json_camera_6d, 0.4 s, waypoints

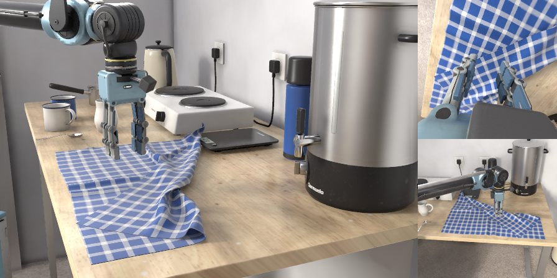R -176 13 1043, 0 96 28, 84 -16 52, 46. Camera 1273, 0 -96 -26
{"arm": {"position": [-0.176, 0.013, 1.043], "rotation": [-0.546, -0.235, 0.804, 0.838, -0.157, 0.523], "gripper": 0.046}}

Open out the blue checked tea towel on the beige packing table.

{"arm": {"position": [-0.233, 0.096, 0.907], "rotation": [-0.377, -0.251, 0.891, 0.926, -0.095, 0.365], "gripper": 0.046}}
